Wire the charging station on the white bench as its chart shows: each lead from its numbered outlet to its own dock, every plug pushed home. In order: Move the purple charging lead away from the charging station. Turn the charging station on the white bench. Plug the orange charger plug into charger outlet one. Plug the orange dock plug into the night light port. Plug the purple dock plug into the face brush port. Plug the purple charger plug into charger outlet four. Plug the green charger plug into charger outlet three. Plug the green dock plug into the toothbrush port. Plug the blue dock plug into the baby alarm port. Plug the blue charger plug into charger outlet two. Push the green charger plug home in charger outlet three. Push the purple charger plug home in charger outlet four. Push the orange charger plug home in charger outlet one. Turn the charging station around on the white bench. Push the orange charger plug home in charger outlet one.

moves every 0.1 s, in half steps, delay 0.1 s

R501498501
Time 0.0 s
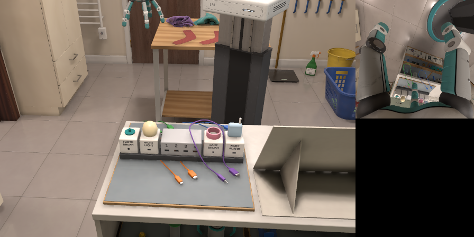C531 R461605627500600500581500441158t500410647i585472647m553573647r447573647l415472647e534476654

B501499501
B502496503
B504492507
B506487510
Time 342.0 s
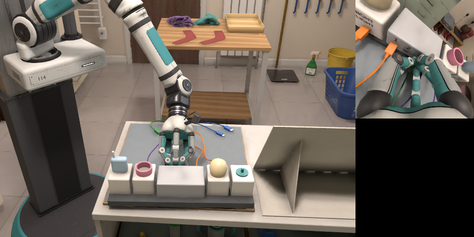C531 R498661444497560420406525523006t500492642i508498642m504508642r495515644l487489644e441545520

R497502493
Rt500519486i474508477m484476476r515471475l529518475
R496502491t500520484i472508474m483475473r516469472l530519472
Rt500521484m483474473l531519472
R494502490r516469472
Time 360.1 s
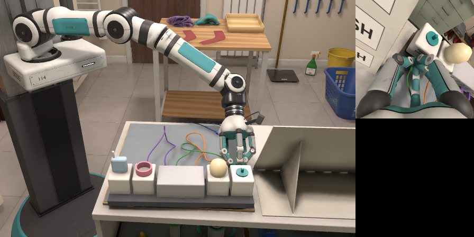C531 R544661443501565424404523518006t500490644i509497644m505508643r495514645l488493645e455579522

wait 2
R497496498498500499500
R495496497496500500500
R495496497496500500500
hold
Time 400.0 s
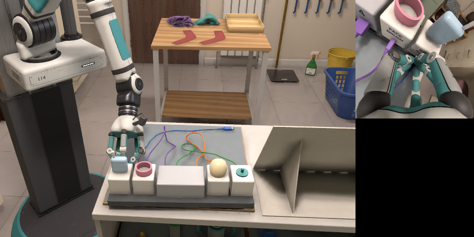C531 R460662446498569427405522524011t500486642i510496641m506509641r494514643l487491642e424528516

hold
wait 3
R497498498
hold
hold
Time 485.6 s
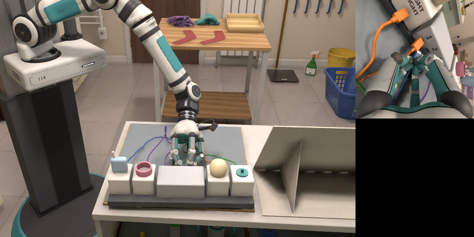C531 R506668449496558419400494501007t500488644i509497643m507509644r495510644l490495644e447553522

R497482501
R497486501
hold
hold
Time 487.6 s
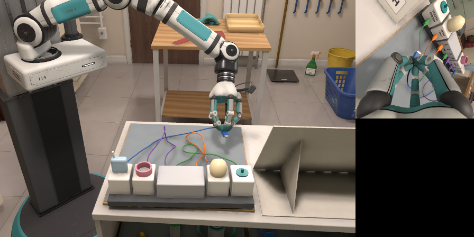C531 R538652480494575434400499508007t500488644i508497643m506509644r494510644l490495644e452556536

R505514508
R499504502
hold
hold
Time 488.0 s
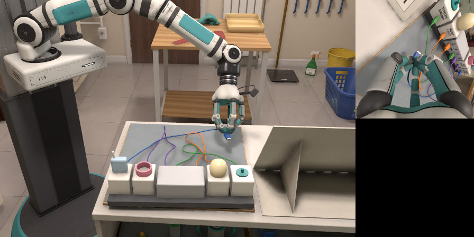C531 R540655482494576436400499508007t500488644i508497643m506509644r494510644l490495644e454560537

R496512500498494499500
R495526501498486499500
R495538501500482500500
R496542502500480500500
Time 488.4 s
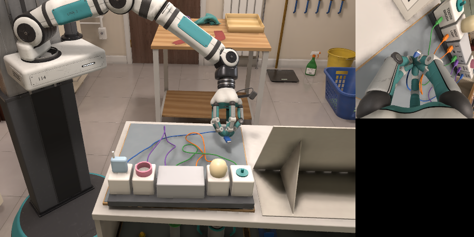C531 R540659482499576435400499501007t500488644i508497643m506509644r494510644l490495644e454560537

R496540500500484500500m495493495
R496528500501488498500
R496518500
R498512499
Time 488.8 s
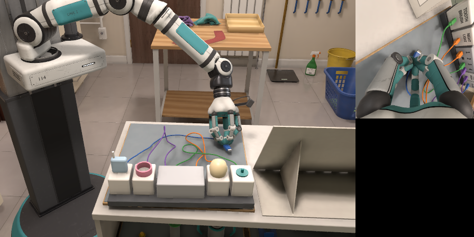C531 R540667482506576435400499490007t500488644i508497643m506509644r494510644l490495644e454560536

R498508499
R498502499
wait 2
R497498501
R497500501t500505497
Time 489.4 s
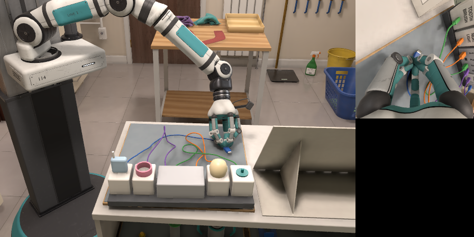C531 R540669482506576435400499490007t500488644i508497643m506509644r494510644l490495644e454562536

R498498499t500502498i498501498m498497497r502496497l504503497
R500492496t500498501i503499502m501502501r498500501l498501501
R500490493t500491502i511497503m506508502r494507502l491499502
R500488493t500495502i508498503m504506503r495504503l493499503
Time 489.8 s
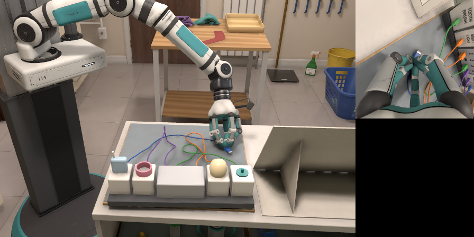C531 R541669481506576436400500490010t500486645i510496644m507510644r493511644l488495645e454562536

R501486494t500493501i509497502m505507502r495506502l491498502
R501484494t500498501i504499501m502503501r498503501l496499501
R500480496t500495500i505498500m503504500r497504500l495498500
R499476495499500497500t500493500i507498500m504506500r496506500l494498500
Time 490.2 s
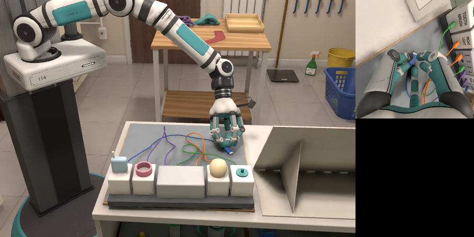C531 R541666480506576436400499490025t500479647i519494647m512517646r488516646l480494647e454561535

R497478493502504489500t500490500i510497500m506508500r494508500l491497500
R492482493503510479500
R491486495505512473500
R490488497506510474500
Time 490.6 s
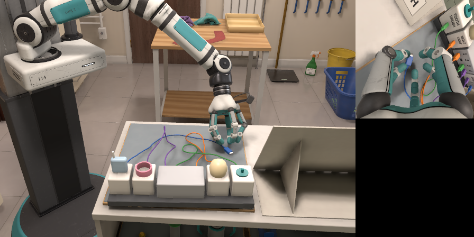C531 R541663479511576436401510495043t500470647i528491646m517524646r483524646l472491647e452557535

R493492496505506484500
hold
hold
hold
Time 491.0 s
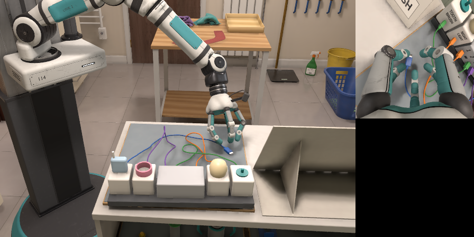C531 R541662478516577438402520499045t500469647i530490647m518525646r482525646l471490647e450552534

hold
R497498501500486500500t500502500i498501500m499499500r501499500l502501500
R498500499498470499500t500501500i499500500r500499500l501500500
R497502498500464500500t500504498i494502498m497495498r503495498l506502498
R498504499500466500500t500501500i499500500m499499500r500499500l501500500
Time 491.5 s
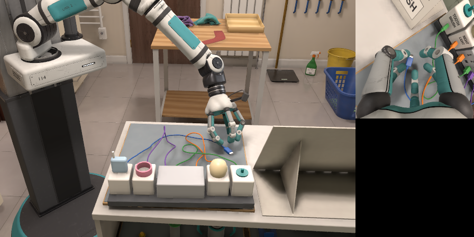C531 R541662478523576439403520488044t500470647i529491647m518524646r482524646l472491647e449550533

R500510496501478498500t500502499i497501499m499498499r502498499l503501499
R502514492t500504499i494502498m497496498r503496498l506502498
R503516490t500500501i501500501m500501501r500501501l499500501
R502514492t500499501
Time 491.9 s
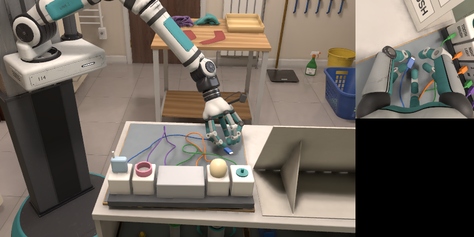C531 R542665477533576444406520473037t500473646i525492645m516521645r484521645l475492646e447548531

R500510496
R498504499
hold
hold
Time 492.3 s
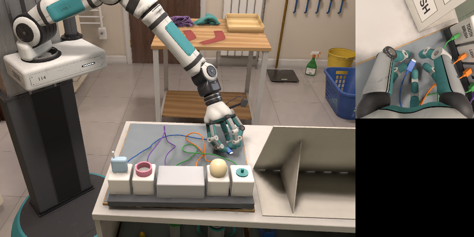C531 R543667476533576444406520473040t500472647i527491647m516523647r484523647l474491647e448551530

hold
R496500502t500503500i496501500m498497500r502497500l503501500
R495504504t500503499i496501498m498496498r502497498l504501498
R494506506t500506497i491503496m495492496r505492496l509503496
R494506506t500506497i490503495m494492495r505492495l510504495
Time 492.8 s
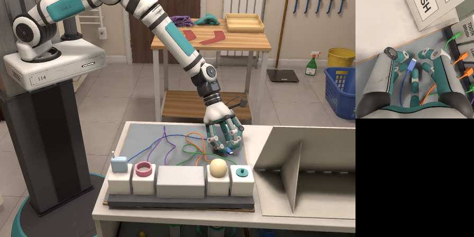C531 R542668476533576444406520473034t500474646i524492646m515520646r486521646l477491646e449551530

R494504506t500508497i489504495m493491495r506490495l512505495
R495502504t500506498i491503496m495493496r505490496l510506495
R496500502
hold
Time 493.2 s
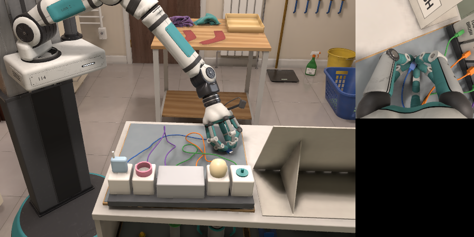C531 R542669477533576444406520473017t500483643i512496641m508511640r493518643l485490643e449551530

Ri499500500m499499500
Rt500498500i502499501m501502501r498494498l502506498
Rt500499500i501500500m500500501r499492497l504507497
Rt500501500i500501500m500499500
Rt500501500
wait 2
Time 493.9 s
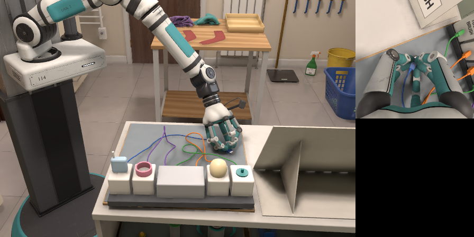C531 R542669477533576444406520473016t500483642i512496641m507510641r494517643l485490643e449551531

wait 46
R497494501
R497488501
R497478501
R497468501
R497470501
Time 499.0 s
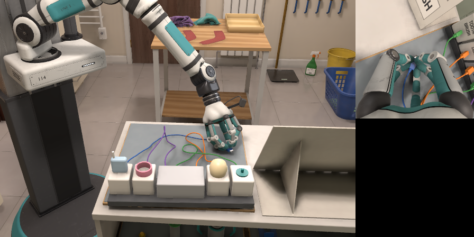C531 R542667477533576444406520473016t500483642i512496641m507510641r494517643l485490643e448550531

hold
R498494499
hold
hold
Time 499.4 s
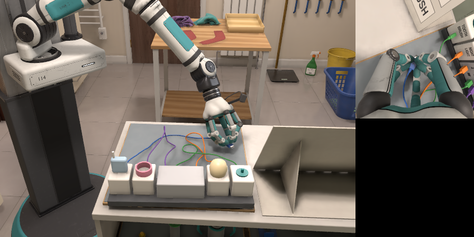C531 R542664478533576444406520473016t500483642i512496641m507510641r494517643l485490643e447548531

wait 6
R497488501
R496478500
R490460497500502500500
R483448490500506500500
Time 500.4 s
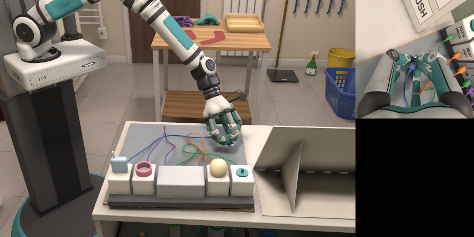C531 R542662477533576444406520473016t500483642i512496641m507510641r494517643l485490643e446547531

R465438477498514499500
R446440461499522497500
R429452444498530496500
R418472430497534498500
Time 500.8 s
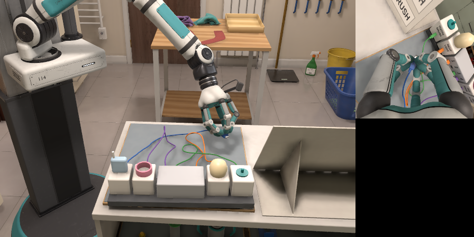C531 R535650472528576441404521482016t500483642i512496641m507510641r494517643l485490643e441538531

R415494428496536500500
R415510431497538501500
R423526438497534501500
R434538447496528502500
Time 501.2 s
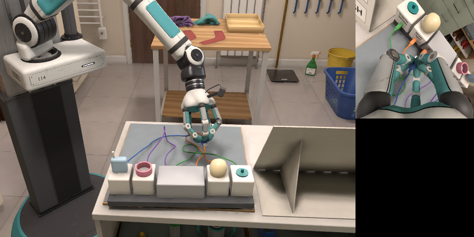C531 R517648457512574434403522507016t500483642i512496641m507510641r494517643l485490643e436535526

R452544460496520502500
R469540470497514501500
R484534484
R494526490
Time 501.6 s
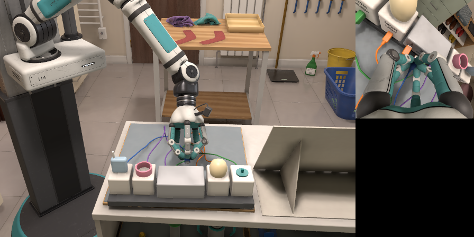C531 R506657448500573432405521522016t500483642i512496641m507510641r494517643l485490643e438540520

R499516495
R498510496
hold
R497500501
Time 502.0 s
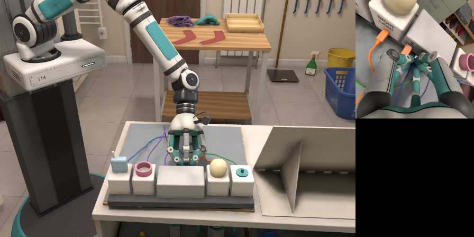C531 R506662446500573431405521523016t500483642i512496641m507510641r494517643l485490643e440543519

hold
R497498501
Rt500503500i497501499m498497499r501490497l507508497
hold
hold
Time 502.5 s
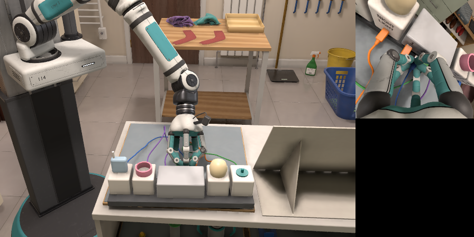C531 R506662446500573431405521523014t500484642i511496641m507510641r494517643l486490643e440544519

Rt500501499r500490496l506508496
hold
R498496499
R499496497
R499496495
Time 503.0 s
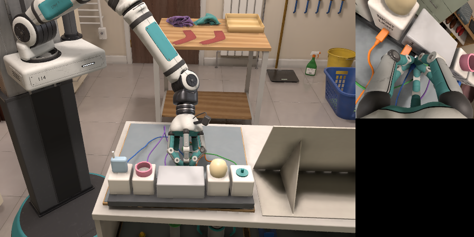C531 R506662446500573431405521523013t500485642i510496641m507509641r495517643l486490643e440544519

R499498495
R499498495t500502500i497502499m498497499r501489496l507508496
R498498496
R496498495500500500500
